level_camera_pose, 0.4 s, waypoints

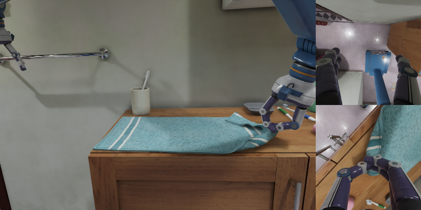R 292 222 551, -25 94 23, -66 -33 67, 0, tips 0 7 133, 12 -2 135, -12 9 142. L -595 47 873, 0 100 0, 100 0 -10, 126, tips 0 75 145, 12 -74 147, -12 -74 147. Camera 267, -1 25 97, 100 5 0
R573556388475594523434467567000t500500500i500500500m500500500 L351512468500600500600500490126t500500500i500500500m500500500

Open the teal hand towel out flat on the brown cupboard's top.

R572558384472593525435463566000t500507496i500489491m500478485 L351512469500600500600500490126
